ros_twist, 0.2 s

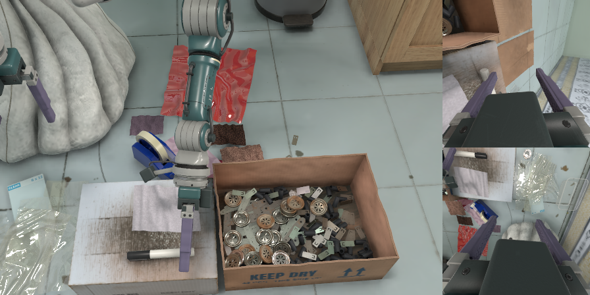R 330 -130 401, 0 0 -100, 0 -100 0, 80. L 515 126 185, 79 -12 -60, 61 0 79, 80. Camera 799 181 986, -55 3 -84, 6 100 -1

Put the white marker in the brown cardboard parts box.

right_twist: {linear: {x: 0.000, y: 0.000, z: 0.000}, angular: {x: 0.00, y: 0.00, z: 0.00}}
right_gripper: {position: 0.080}
left_twist: {linear: {x: -0.006, y: -0.019, z: -0.027}, angular: {x: -0.02, y: 0.31, z: 0.00}}
left_gripper: {position: 0.080}
